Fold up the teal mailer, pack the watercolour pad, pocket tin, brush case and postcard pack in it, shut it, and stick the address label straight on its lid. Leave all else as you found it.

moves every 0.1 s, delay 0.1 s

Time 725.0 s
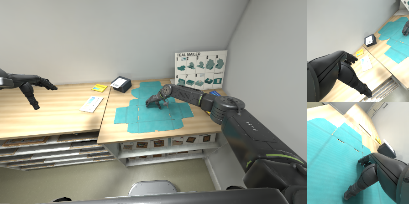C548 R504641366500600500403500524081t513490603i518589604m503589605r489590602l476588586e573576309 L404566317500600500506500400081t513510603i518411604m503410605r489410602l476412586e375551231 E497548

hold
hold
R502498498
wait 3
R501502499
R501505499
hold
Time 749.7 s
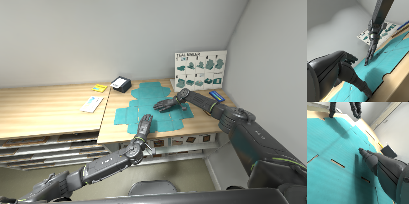C548 R526651365488599501401488507025t546587563i523620581m504629585r485622582l467603572e583584302 L498635328516575564482566427081t514512602i518411604m503410605r489410602l476412586e417617252 E497548

L499499499t500504498
L499498500t500503498
L499497500
L500497500
Rm500493507 L500496500
L500496499t499498502
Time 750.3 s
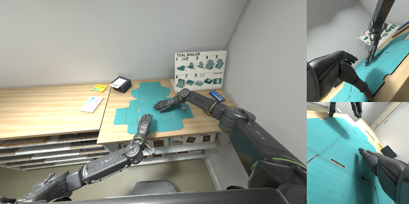C548 R526651365488599501401488507025t546587563i523620581m504629585r485622582l467603572e583584302 L498634328516575565482567428081t514514600i518411604m503410605r489410602l476412586e417617252 E497548

L500496499t499497503
hold
L500498500t500498501
L500498500
hold
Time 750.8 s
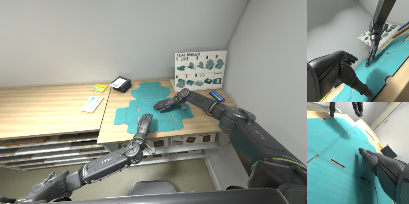C548 R526651365488599501401488507025t546587563i523620581m504629586r485622582l467603572e583584302 L498633328516575565482567428081t513510603i518411604m503410605r489410602l476412586e417617252 E497548

hold
hold
R502492499 L498492499
R504483499499501498500 L494484499
R510475500499504498500e516482501 L486479503497500501500e486489509
R515472501498508497500m500499501 L479480507494499501500
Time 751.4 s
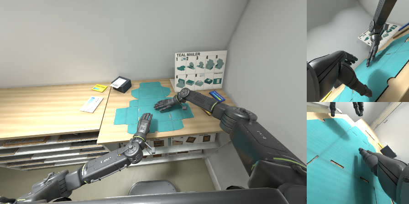C549 R527648364489599501401489508022t546587563i523620581m504624591r485622582l467603572e586582302 L497630328516575565482567427081t513510603i518411604m503410605r489410602l476412586e415615252 E497548

R519476502497513496500m500505496 L472487512489499502500
R522483503497517496500m500506494 L468495516486499503500
R524488504497519495500 L465499519483499504500
R526491504496520495500 L463500521482499504500e476471521
R526492504496520495500m500499500 L462501521482498504500
